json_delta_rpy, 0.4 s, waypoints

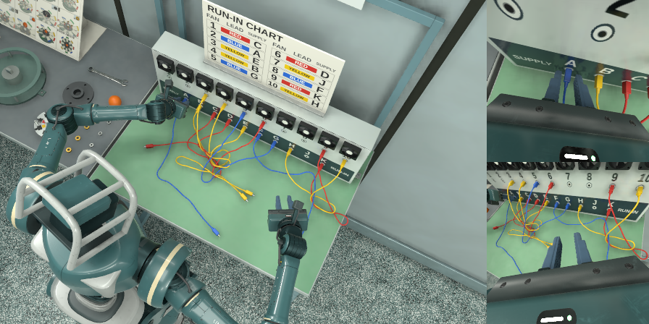R 418 -392 214, 73 42 -54, 50 -87 0, 24. L 645 115 65, 71 1 -71, 1 -100 0, 24. Base. Camera -129 -476 1593, 39 16 -90, 47 -88 4

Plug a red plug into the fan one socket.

{"right": {"position": {"x": 1.9, "y": 125.0, "z": -11.5}, "rotation": {"roll": -4.3, "pitch": 7.9, "yaw": 22.7}}, "left": {"position": {"x": -69.7, "y": 54.1, "z": 54.1}, "rotation": {"roll": 0.1, "pitch": 4.4, "yaw": -9.9}}}
